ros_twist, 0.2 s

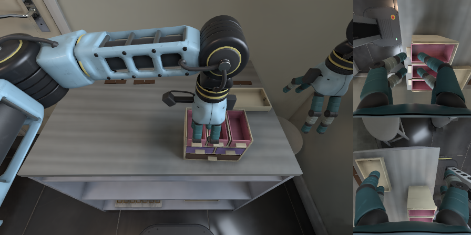R 427 -345 178, 0 0 -100, -100 5 0, 112, tips 19 -71 129, 19 71 129, -19 71 129, -19 -71 129. L 352 -65 175, 0 0 -100, 100 -4 0, 21, tips 19 18 131, 19 -18 131, -19 -19 131, -19 19 131. Base. Head 0 53. Camera 128 -2 528, 60 0 -80, 0 -100 0

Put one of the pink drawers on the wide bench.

right_twist: {linear: {x: 0.000, y: 0.000, z: 0.000}, angular: {x: 0.00, y: 0.00, z: 0.00}}
right_gripper: {position: 0.112}
right_thumb: {thumb_x: 0.000, thumb_y: 0.000, thumb_z: 0.000}
right_index: {index_x: 0.000, index_y: 0.000, index_z: 0.000}
right_middle: {middle_x: 0.000, middle_y: 0.000, middle_z: 0.000}
right_ring: {ring_x: 0.000, ring_y: 0.000, ring_z: 0.000}
left_twist: {linear: {x: -0.007, y: -0.171, z: 0.007}, angular: {x: 0.00, y: 0.00, z: 0.00}}
left_gripper: {position: 0.021}
left_thumb: {thumb_x: 0.000, thumb_y: 0.000, thumb_z: 0.000}
left_index: {index_x: 0.000, index_y: 0.000, index_z: 0.000}
left_middle: {middle_x: 0.000, middle_y: 0.000, middle_z: 0.000}
left_ring: {ring_x: 0.000, ring_y: 0.000, ring_z: 0.000}
cmd_vel: {linear: {x: 0.000, y: 0.000}, angular: {z: 0.00}}
head: {pan: 0.00, tilt: 0.00}
